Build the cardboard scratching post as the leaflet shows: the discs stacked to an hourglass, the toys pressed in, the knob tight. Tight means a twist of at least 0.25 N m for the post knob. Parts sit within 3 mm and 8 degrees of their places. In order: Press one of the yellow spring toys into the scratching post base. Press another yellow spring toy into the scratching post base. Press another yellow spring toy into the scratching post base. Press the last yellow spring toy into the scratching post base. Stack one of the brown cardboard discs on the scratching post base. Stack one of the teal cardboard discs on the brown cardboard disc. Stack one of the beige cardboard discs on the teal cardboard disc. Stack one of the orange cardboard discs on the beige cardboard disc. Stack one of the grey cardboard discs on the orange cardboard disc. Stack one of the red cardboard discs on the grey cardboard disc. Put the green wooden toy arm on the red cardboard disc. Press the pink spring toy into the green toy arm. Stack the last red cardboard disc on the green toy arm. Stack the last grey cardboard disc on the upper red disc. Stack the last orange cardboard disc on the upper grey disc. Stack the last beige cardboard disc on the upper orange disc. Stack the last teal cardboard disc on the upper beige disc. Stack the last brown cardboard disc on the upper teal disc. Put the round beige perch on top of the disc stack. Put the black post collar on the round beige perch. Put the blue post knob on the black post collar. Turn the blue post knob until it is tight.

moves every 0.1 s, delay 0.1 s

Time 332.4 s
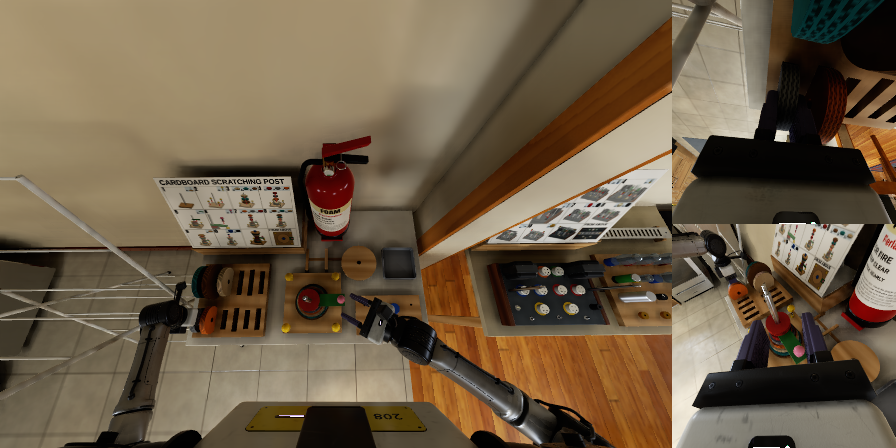C569 R506657253414530541544502590042e616639187 L374717241502600491600498499018e396641173 E500569

hold
hold
L500494500
L501485500
L501471500
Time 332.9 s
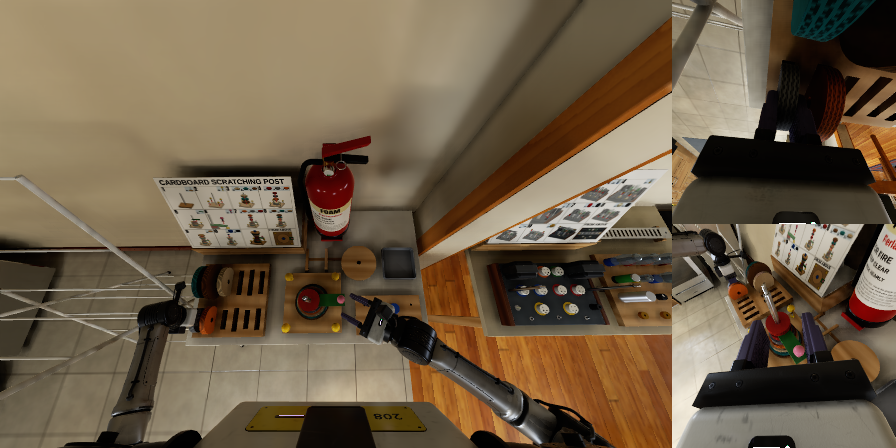C569 R506657253414530541544502590042e616639187 L374714241502600491600498499017e396640171 E500569

L501460500
L500454500e492489488
L500453501500500501500
L505462503504504504500
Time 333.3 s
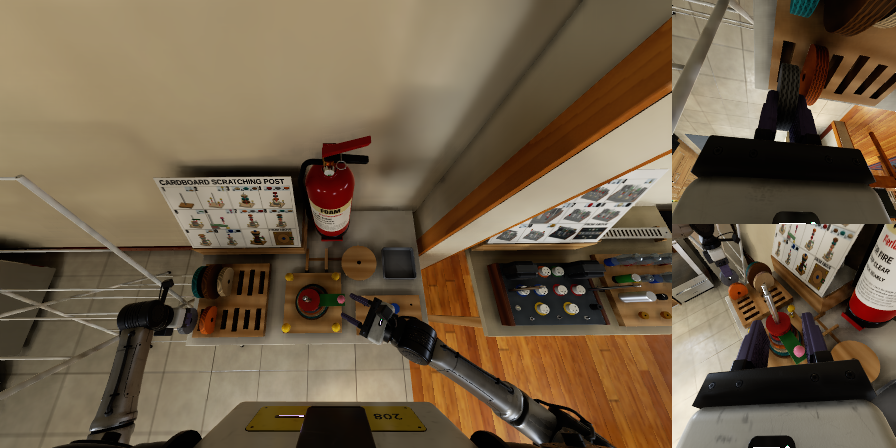C569 R506657253414530541544502590042e616639187 L374695241501600492600499499017e392635166 E500569

L510473504508508508500
L518480506510510510500
L524482508510511511500
L529484510510511511500
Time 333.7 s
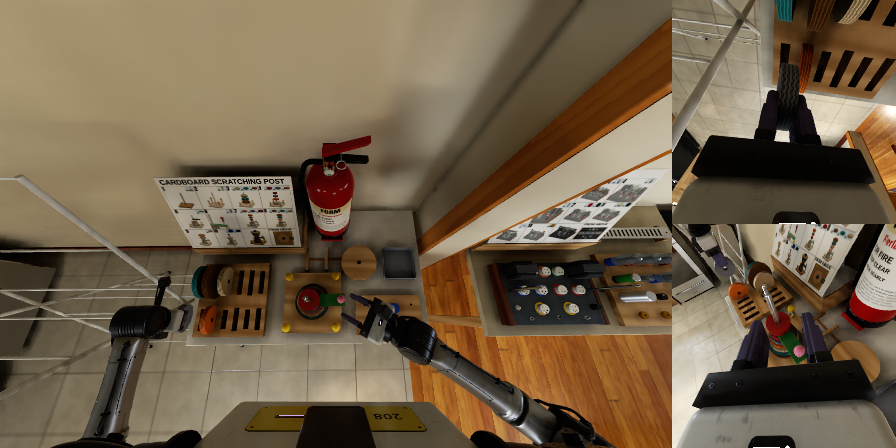C569 R506657253414530541544502590042e616639187 L381685244487599506598514486017e394632160 E500569

L531485510511511511500
L532486511511511511500
L533487512510510510500
L533487512510510510500
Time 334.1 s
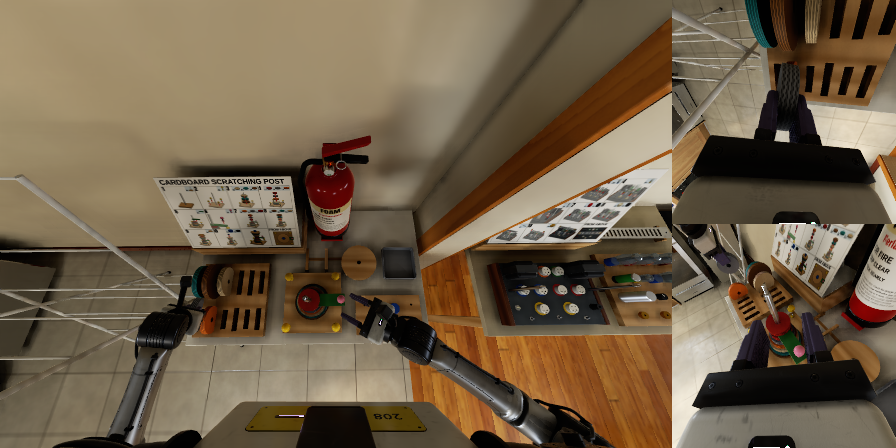C569 R506657253414530541544502590042e616639187 L395678248473593524591533474017e399633156 E500569

L533487511511511511500
L533488510510511511500
L534488509510511511500
L533487509511511511500
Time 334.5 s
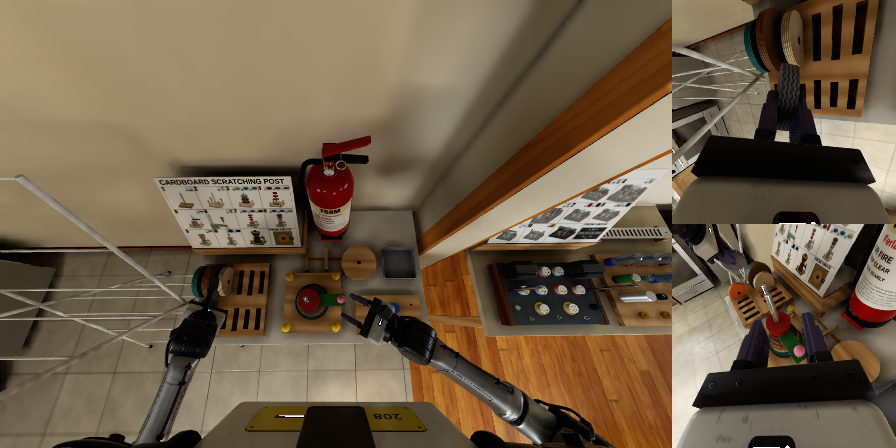C569 R506657253414530542544502590042e616639187 L410673252464583542579551467017e406636154 E500569

L533488508511510510500
L532489507510510510500
L532489507510511511500
L531489506510511511500
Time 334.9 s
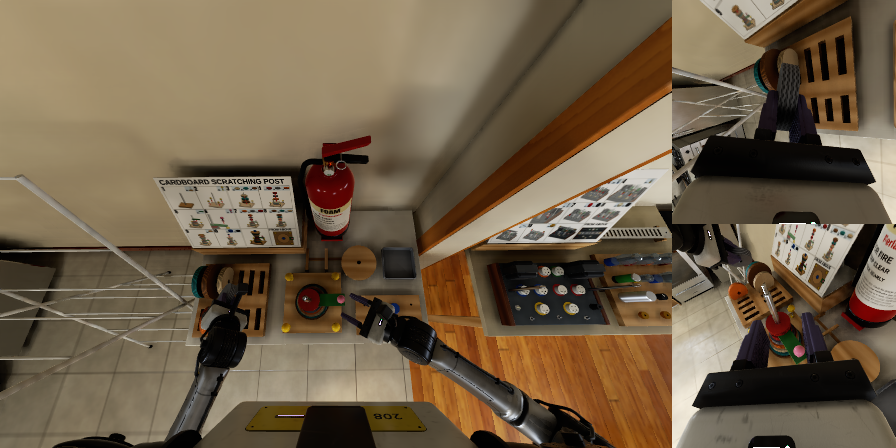C569 R506657253414530542544502590042e616639187 L424668255460569560564568465017e414638152 E500569

L529490506510511511500
L528490505511511511500
L527490503511511511500
L527489501510510510500
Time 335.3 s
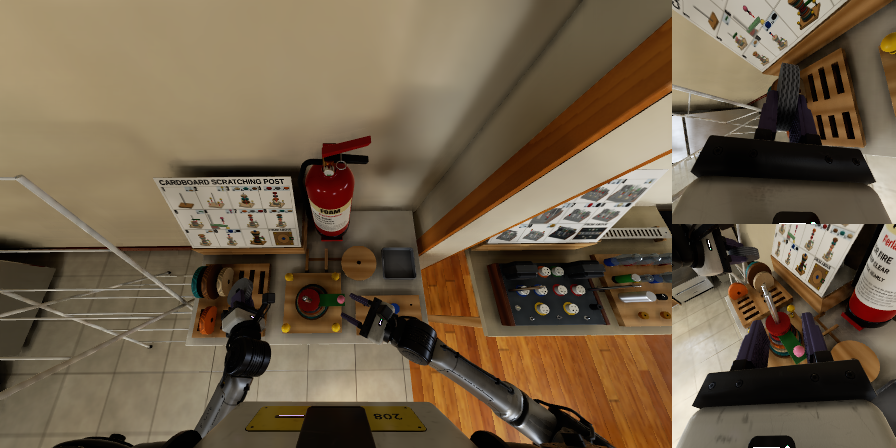C569 R506657253414530541544502590042e616639187 L437664257460552576546583468017e419638149 E500569

L526490501510510510500
L525491501511511511500
L524491500511511511500
L523491498510511511500
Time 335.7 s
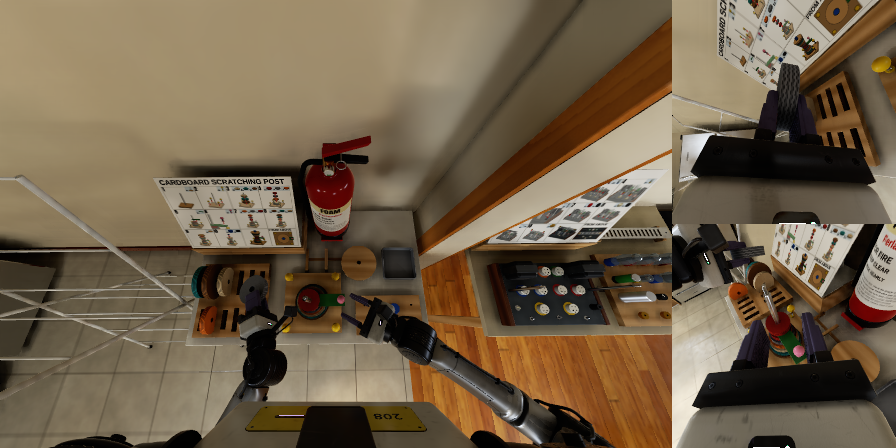C569 R506657253414530541544502590042e616639187 L448660257466533588527593476017e422637148 E500569

L523491497510511511500e492499503
L523492497510511511500
L522493497510511510500
L522493495510511510500
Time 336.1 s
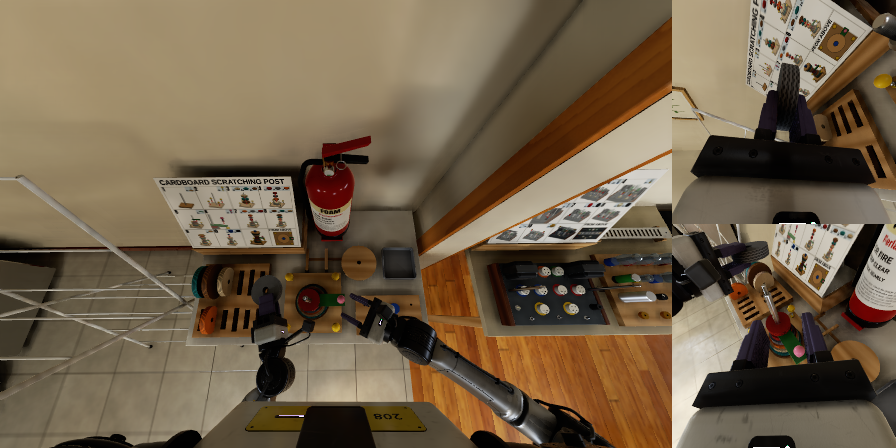C569 R506657253414530541544502590042e616639187 L458657255477515596509599487017e418637149 E500569

L523493494510510510500
L528493492508507508500
L534495491504504504500
L538501493502502502500
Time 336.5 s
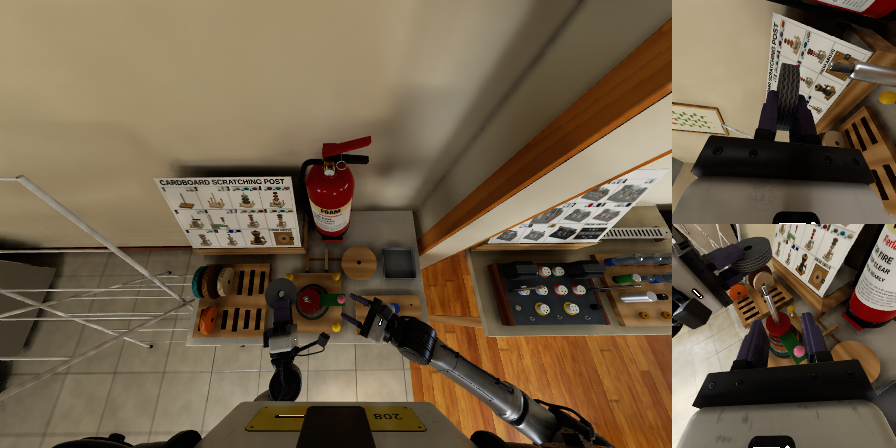C569 R506657253414530542544502590042e616639187 L470654252487503599497600497017e419639151 E500569

L537508495
L523511498500500500500
L508510500
L500506500
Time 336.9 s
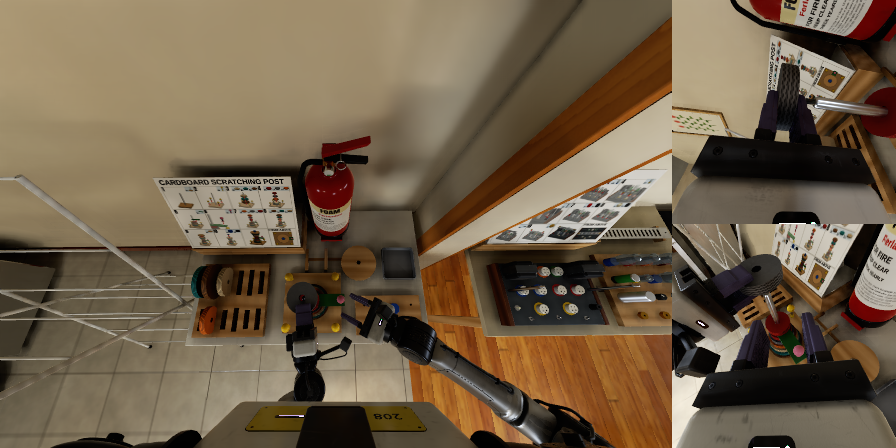C569 R506657253414530542544502590042e615639187 L480658251487502599496600498017e427642152 E500569

L499502500
hold
hold
hold
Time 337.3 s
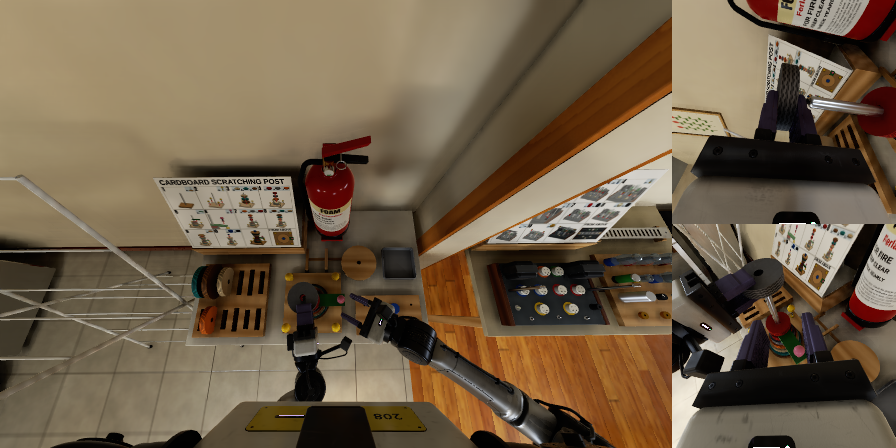C569 R506657253414530541544502590042e616639187 L480659251488502599496600498017e427642152 E500569

hold
L500502500
L501503500
L501504500
L500504500
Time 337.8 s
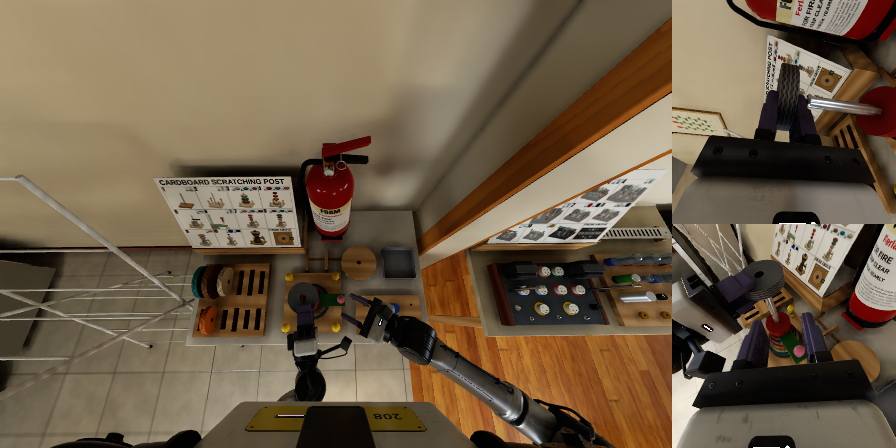C569 R506657253414530541544502590042e616639187 L480660251487502599496600498017e427642153 E500569

L500504500
L500505500
L500506500
L500506500
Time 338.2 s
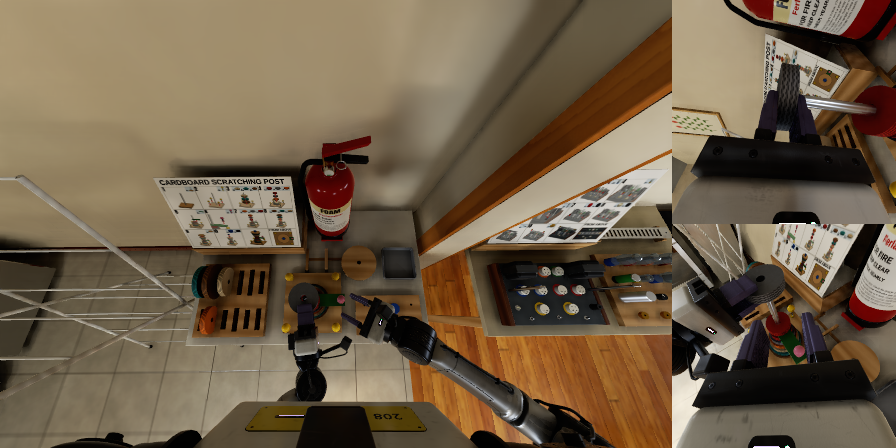C569 R506657253414530541544502590042e616639187 L480662251487502599496600498017e426643154 E500569

L500505500
L501505500
L501505500
L500505500
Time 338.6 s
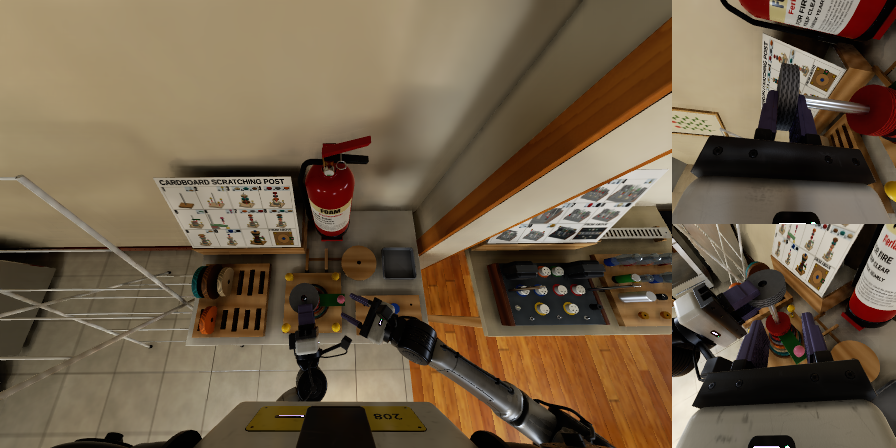C569 R506657253414530541544502590042e616639187 L480664251488502599496600498017e426643154 E500569

L500505500
L500506500
L500506500
L500506500
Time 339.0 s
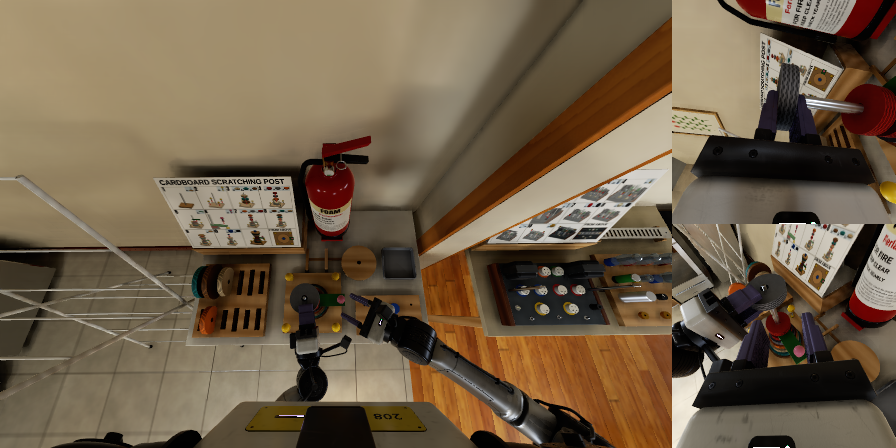C569 R506657253414530541544502590042e616639187 L480667251487502599496600498017e426644155 E500569

L500505500
L500505500
L500505500
L500505500
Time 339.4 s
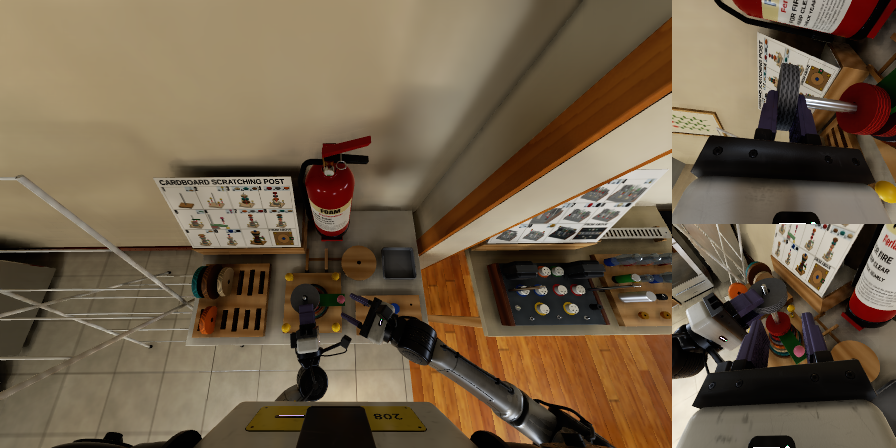C569 R506657253414530541544502590042e616639187 L480669251487502599496600498017e426645156 E500569

L500503501
hold
L500500500
hold
L500501500
L500507500
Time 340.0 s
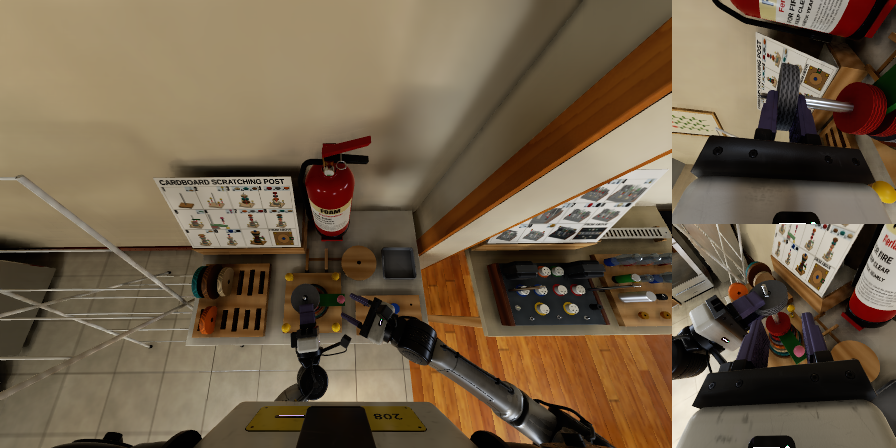C569 R506657253414530541544502590042e616639187 L480670251487502599496600498017e426645157 E500569

L500512500
L500515500
L500515500
L501515500
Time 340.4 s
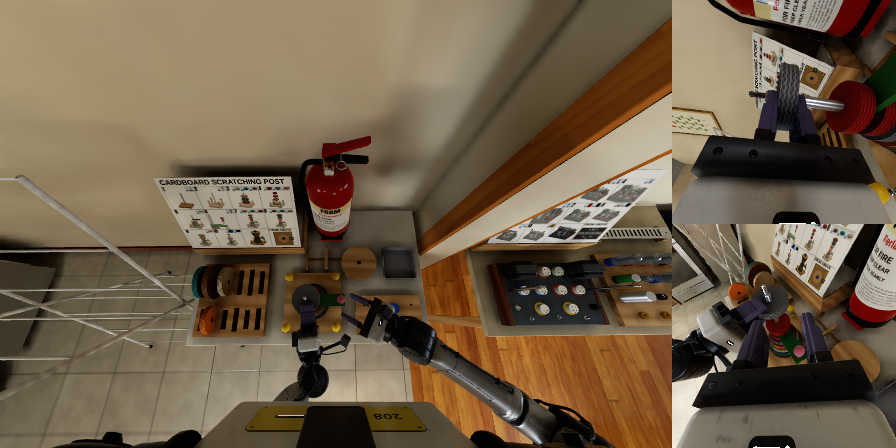C569 R506657253414530541544502590042e616639187 L480676251487502599496600498017e426646159 E500569

L501515500
L501515500
L500516500
L501516500
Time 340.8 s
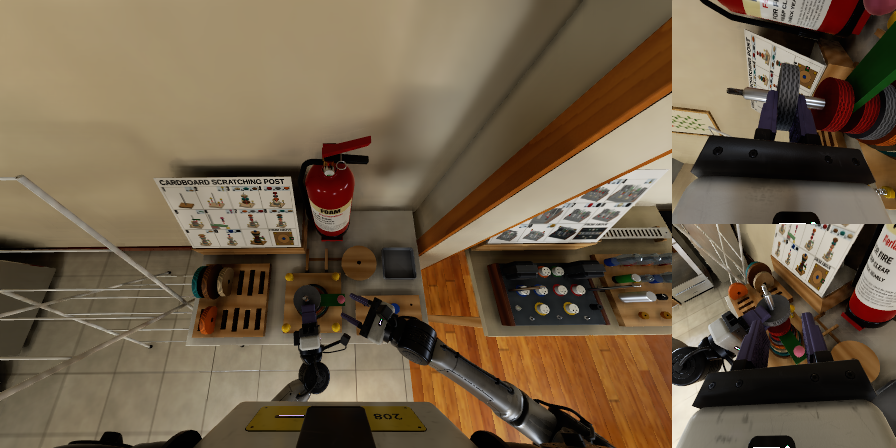C569 R506657253414530542544502590042e616639187 L480681251487501599496600498017e427648162 E500569

L501514500
L500508500
hold
hold
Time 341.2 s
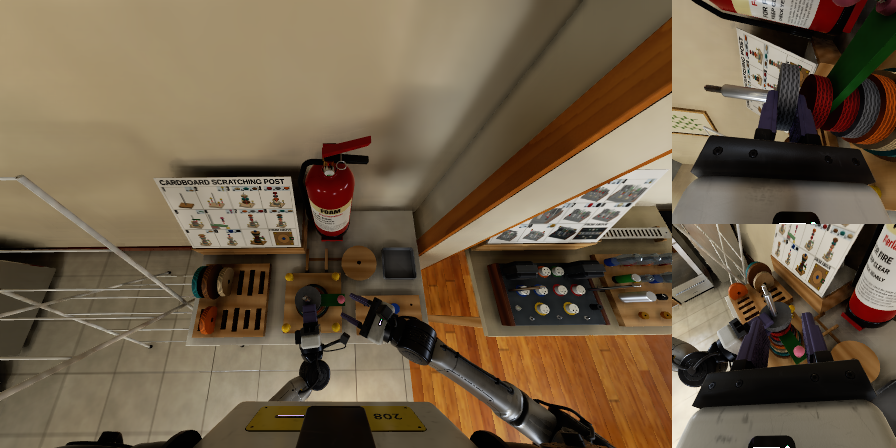C569 R506657253414530542544502590042e616639187 L480686251488502599496600498017e428649163 E500569

L501500500
L501500500500500500515
L500500500500500500506
hold
hold
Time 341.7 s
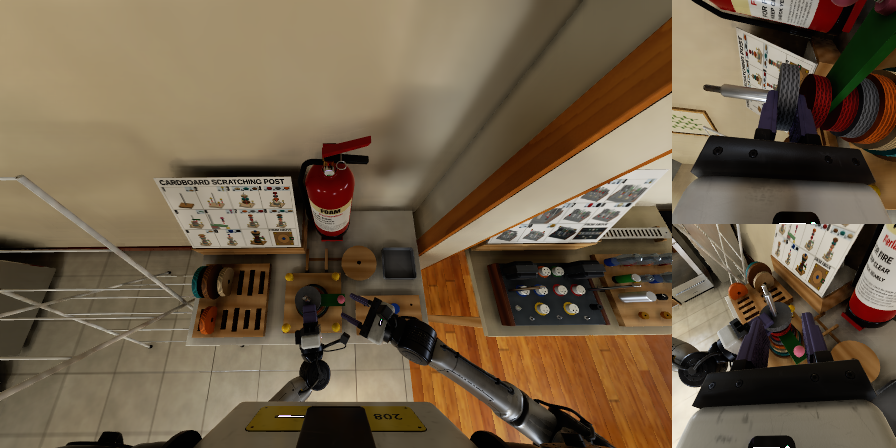C569 R506657253414530541544502590042e616639187 L480686251487502599496600498023e428649163 E500569

hold
L500500500
L500500499
L501500494
L502500488
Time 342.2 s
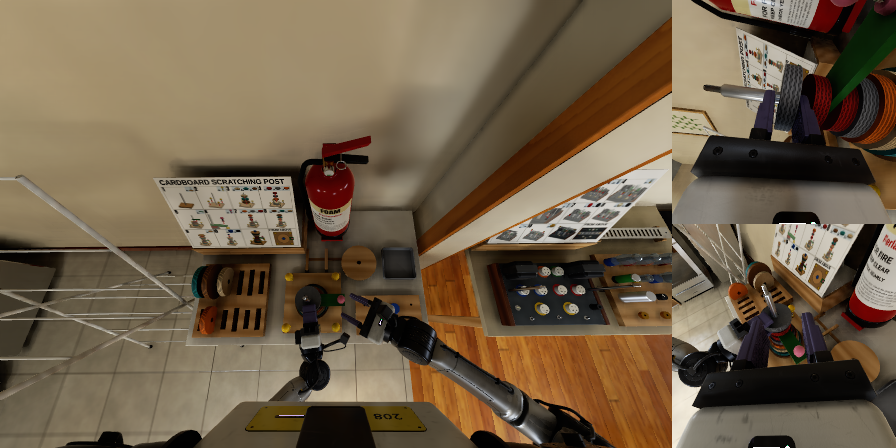C569 R506657253414530541544502590042e616639187 L480686250487502599496600498024e428648163 E500569

L502500484
L502500484
L502499486
L501499488
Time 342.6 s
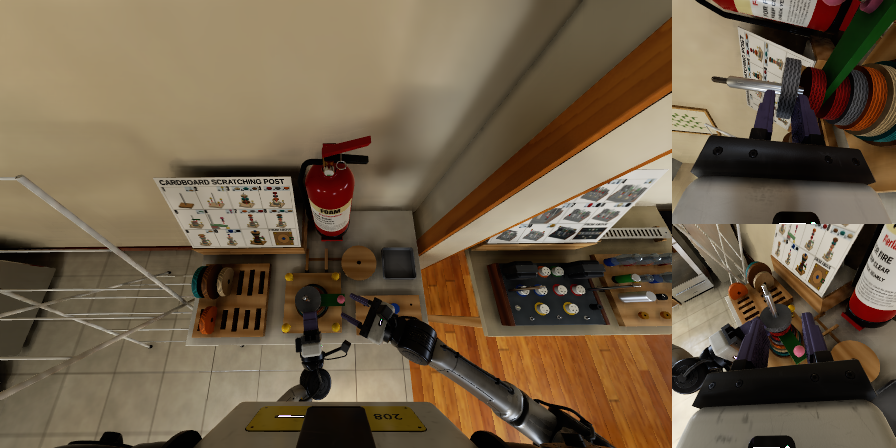C569 R506657253414530541544502590042e616639187 L481686244487502599496600497023e427647160 E500569

L500499492
L500500497
hold
hold
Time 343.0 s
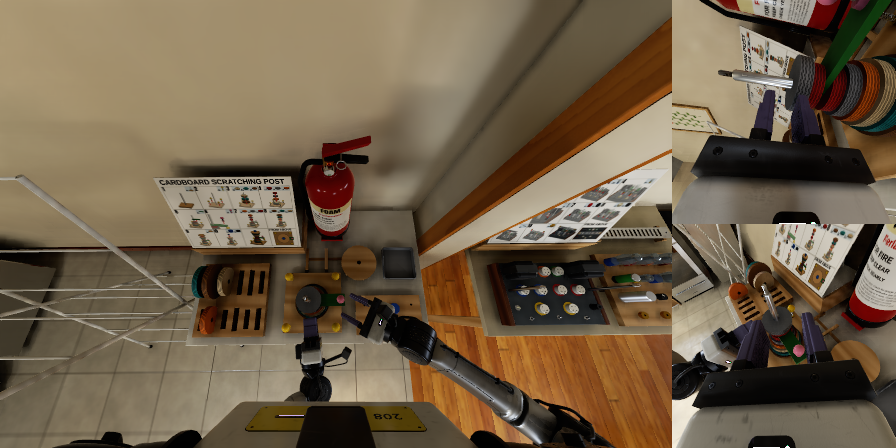C569 R506657253414530541544502590042e616639187 L481686241487502599496600498023e427646159 E500569

hold
L495497494497497496504
L490494490493493492500
L486494490490490490500
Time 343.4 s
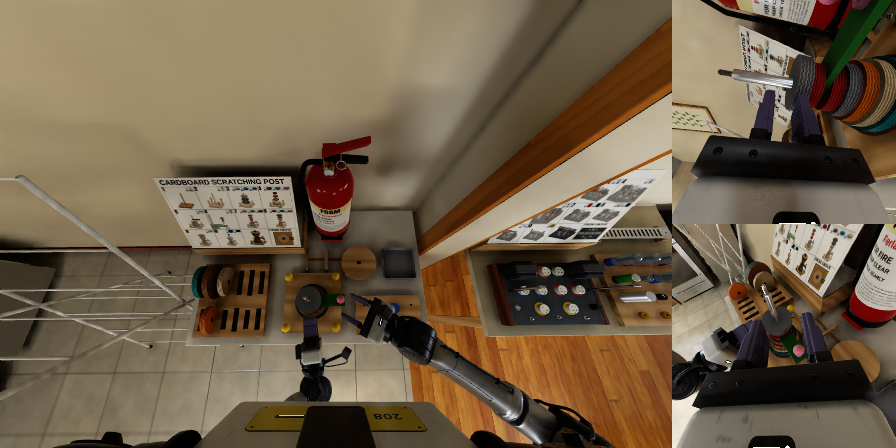C569 R506657253414530542544502590042e616639187 L480685240484505599500600495025e427644155 E500569

L485496494490489489500
L484497497490489489500
L482498498489489489500
L481499499489490489500
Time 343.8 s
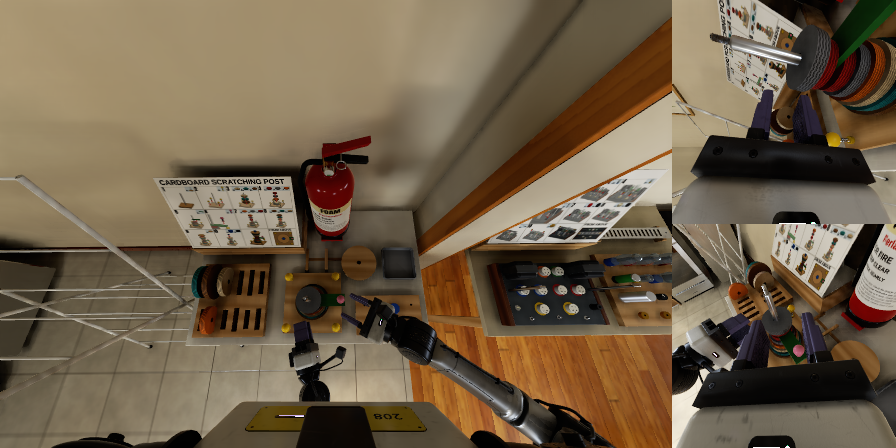C569 R506657253414530541544502590042e616639187 L473683238472524593518596481027e429639148 E500569

L480499500490490489500
L479499500490489488500
L478499500490489488500
L478498501489489489500
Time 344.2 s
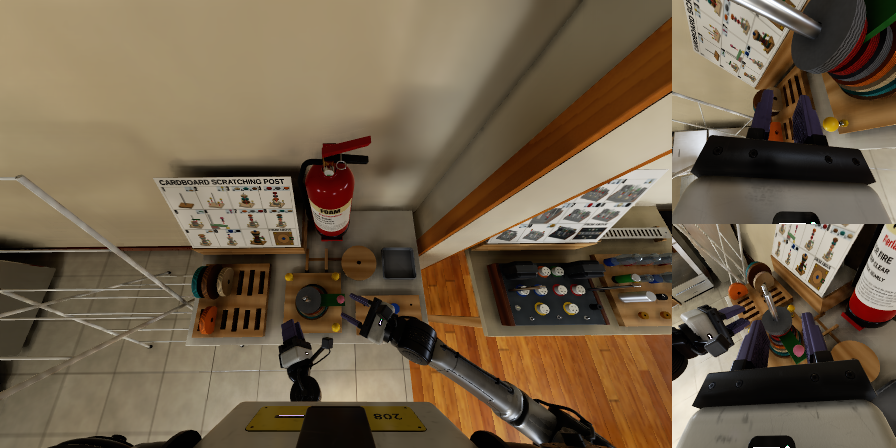C569 R506657253414530541544502590042e616639187 L463682238463546581541586470027e431635143 E500569

L477498502489489489500
L477498502490489489500
L477499501490489489500
L476500501489489489500
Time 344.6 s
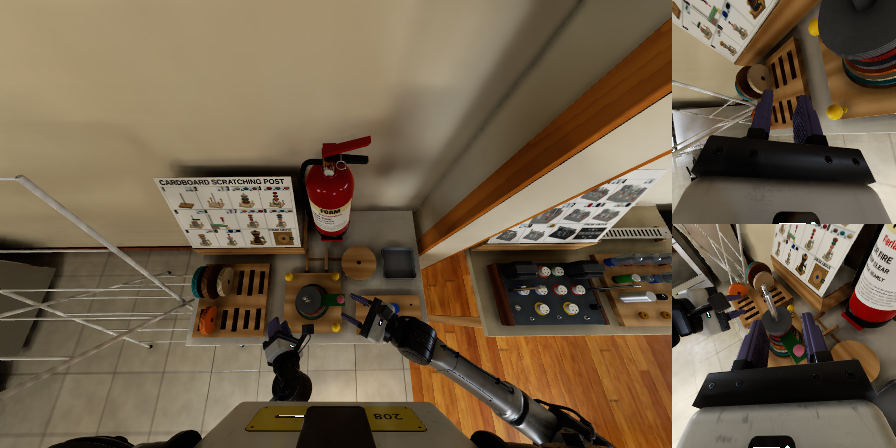C569 R506657253414530541544502590042e616639187 L455681239460562568557575466027e432634141 E500569

L475501501489489489500
L474501502489489489500
L474501502490489489500
L474501501490489489500
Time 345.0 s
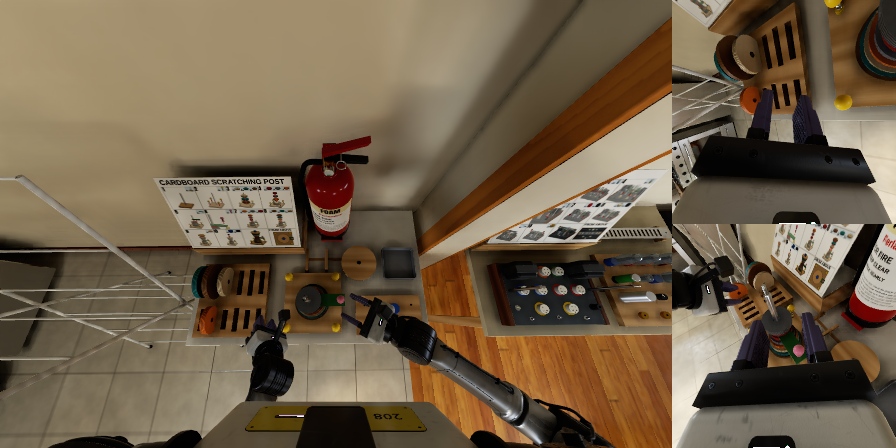C569 R506657253414530541544502590042e616639187 L443681240463578551574558466027e430635143 E500569

L474501501489490489500
L473501501489490488500e484508514
L473502502490489488500
L473502501489489489500
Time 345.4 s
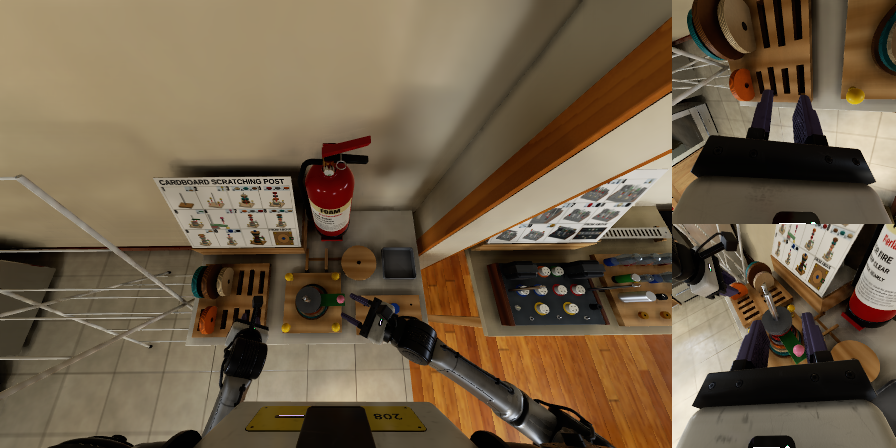C569 R506657253414530542544502590042e616639187 L432682240471590532587539471027e424638148 E500569

L474503501489489489500
L473503501489489489500
L472504501489489489500
L472504502490490489500
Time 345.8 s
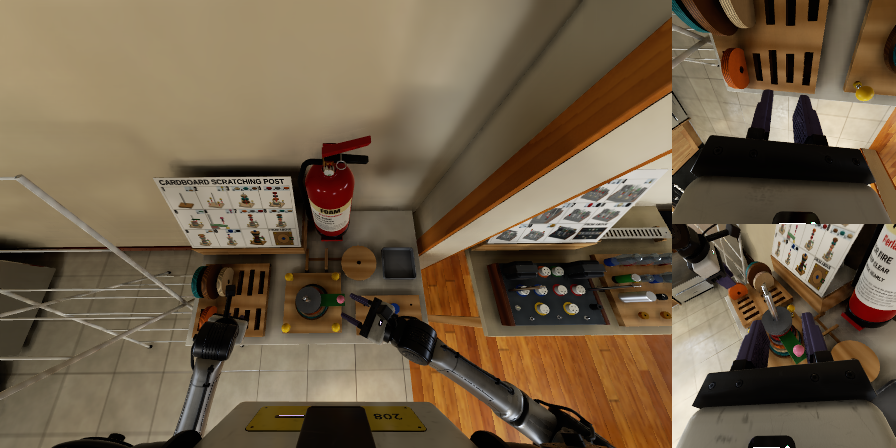C569 R506657253414530542544502590042e616639187 L420683241483598513596519481027e419642155 E500569

L472504502490490488500
L471505501489489489500
L469507501490490490500
L465511502494494494500
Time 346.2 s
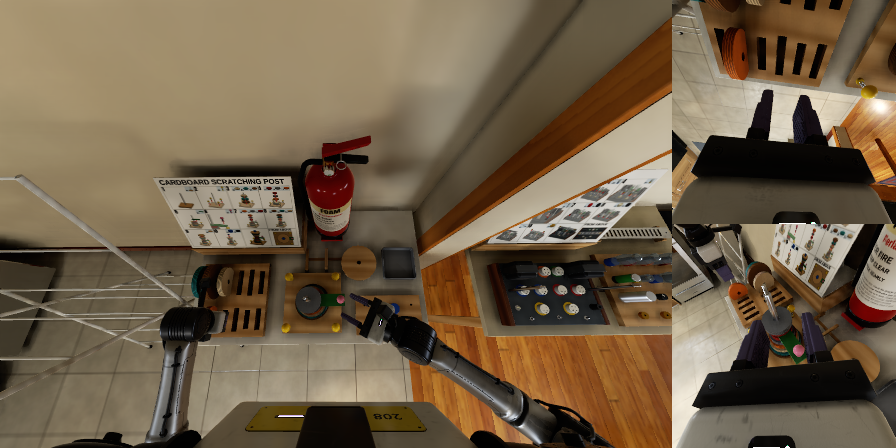C569 R506657253414530542544502590042e616639187 L407685242499600497600501495027e413645163 E500569

L462515501
L462522499
L467529498
L477535499
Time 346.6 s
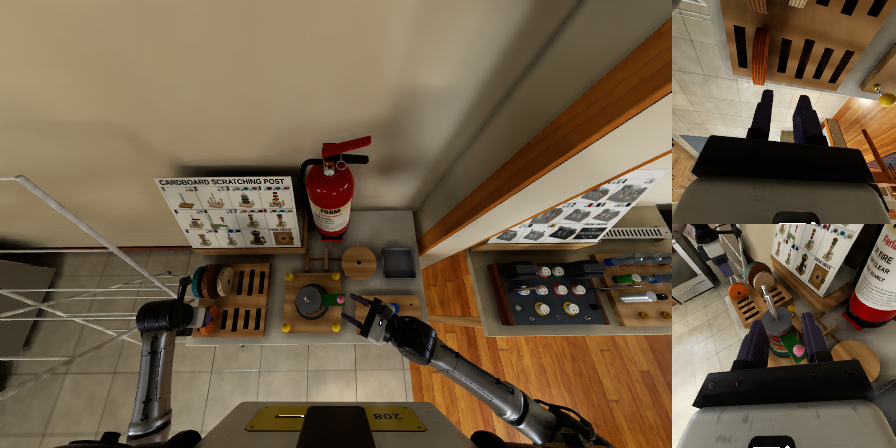C569 R506657253414530541544502590042e616639187 L391693242503600493600497498027e407643165 E500569

L487538500
L495525500
L499508500
hold
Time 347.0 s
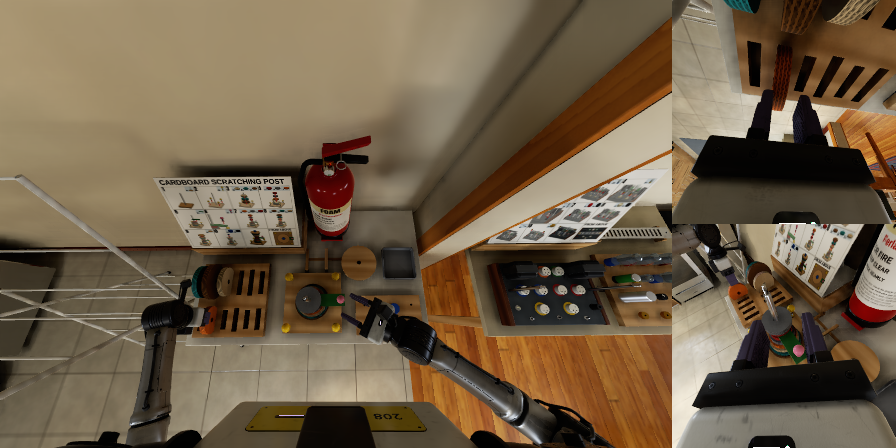C569 R506657253414530542544502590042e616639187 L386705242503600493600497498027e407644167 E500569

L500500500
hold
hold
L497501498
L494503497
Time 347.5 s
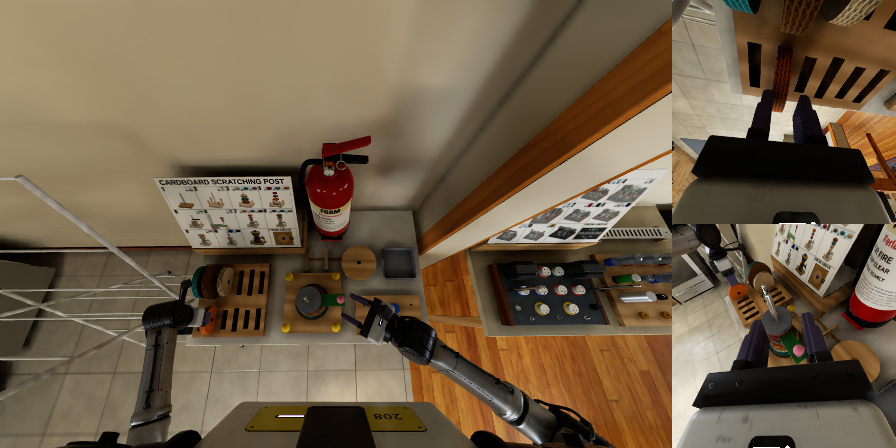C569 R506657253414530541544502590042e616639187 L386705242503600494600497498027e407644167 E500569

L495507497
L498510498
L500512499500500499500
L499512499
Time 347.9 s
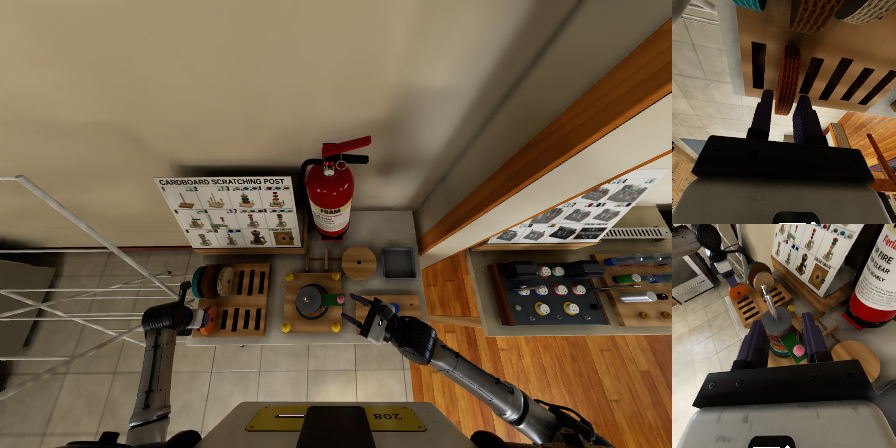C569 R506657253414530541544502590042e616639187 L384709241503600493600497498027e407644168 E500569

L499512500
L500511500
L501507500
hold
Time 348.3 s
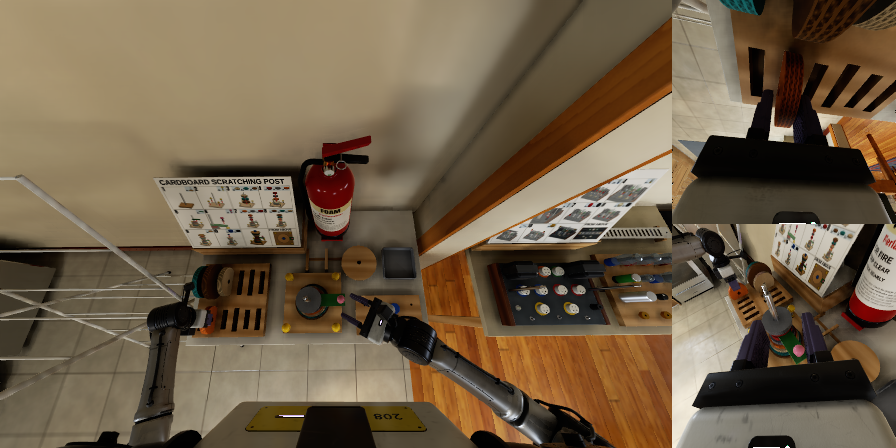C569 R506657253414530542544502590042e616639187 L384714241503600493600496499027e408645169 E500569

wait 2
L500500500500500500495
hold
L500500500500500500495
hold
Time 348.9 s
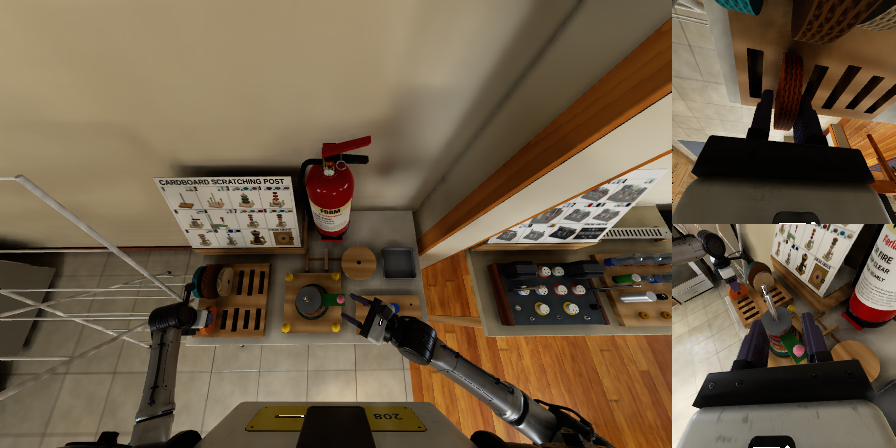C569 R506657253414530541544502590042e616639187 L384714240503600493600497498023e408645169 E500569

L500500500500500500495
hold
L499500500500500500495
hold
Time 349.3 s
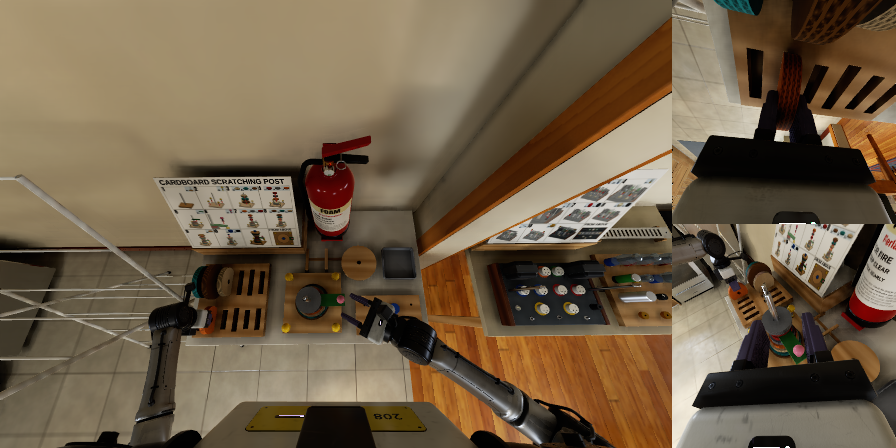C569 R506657253414530541544502590042e616639187 L384714240503600493600496498018e408645169 E500569

L499500500500500501495
L499500500500500501504
hold
hold
L499494500
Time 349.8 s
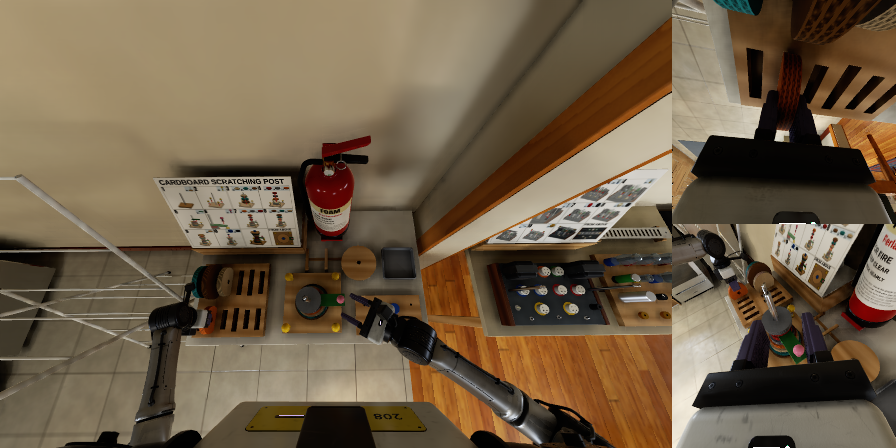C569 R506657253414530541544502590042e616639187 L384714240503600493600497498017e408645169 E500569

L500487500
L500477500
L500470500
L499467500
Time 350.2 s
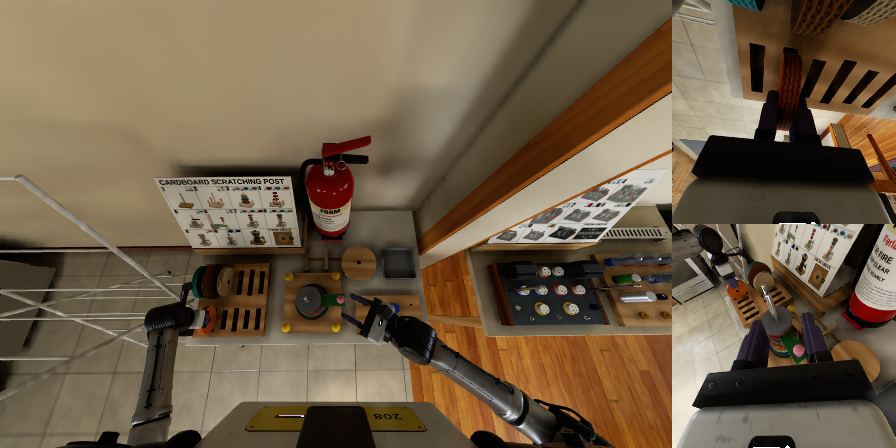C569 R506657253414530541544502590042e616639187 L384707240503600494600497498017e406643166 E500569

L500468500e497495494
L505471502504504504500
L511475504508508508500
L516479505510510511500
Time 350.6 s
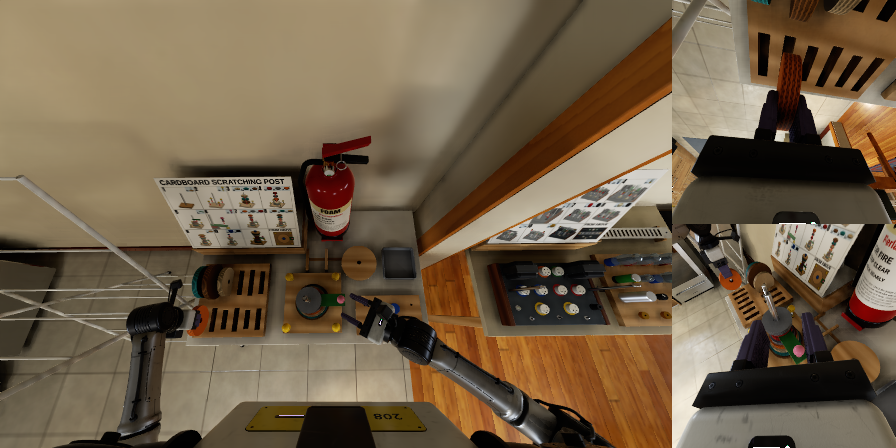C569 R506657253414530541544502590042e616639187 L385693241498600498600502494017e406641162 E500569

L519480508510510511500
L523481510510511511500
L525482511510511511500
L527484510510510510500
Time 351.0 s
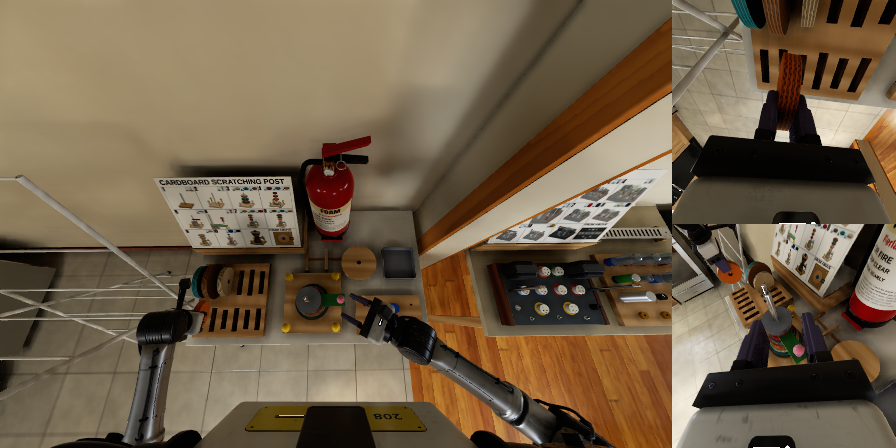C569 R506657253414530541544502590042e616639187 L394685244482597514596520480017e409639156 E500569

L528485510511510510500
L529485510511511511500
L529485510510511511500
L529485510510510511500
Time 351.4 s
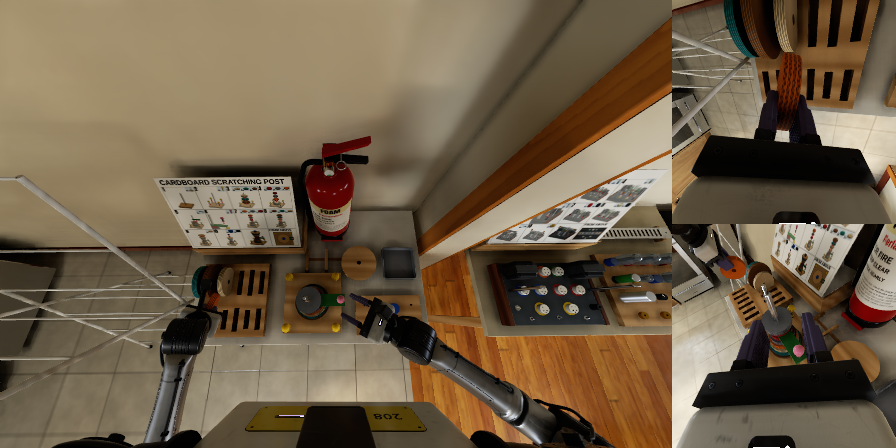C569 R506657253414530541544502590042e616639187 L407678248471590532587539471017e415639152 E500569

L529486509511510511500
L528487508511510511500
L527487507510511510500
L527487506510511510500
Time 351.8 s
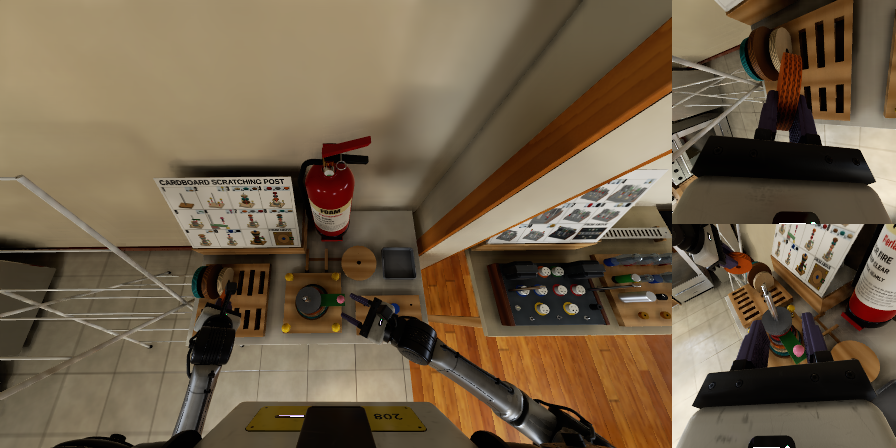C569 R506657253414530541544502590042e616639187 L419672252463578550575557466017e422638148 E500569

L526488505511510511500
L526489505511510511500
L525489505510510511500
L524488504510511511500
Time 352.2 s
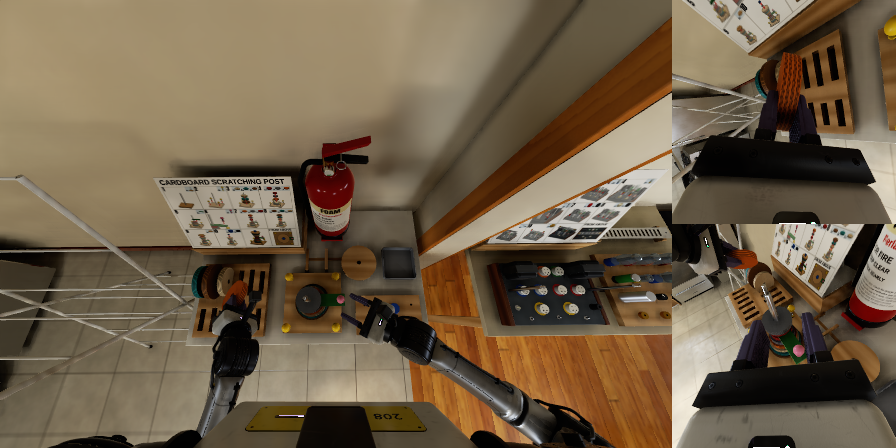C569 R506657253414530541544502590042e616639187 L431667254461563567559573465017e429637145 E500569

L523488503510511511500
L523488502510510511500
L523488502511510510500
L522490501511511510500
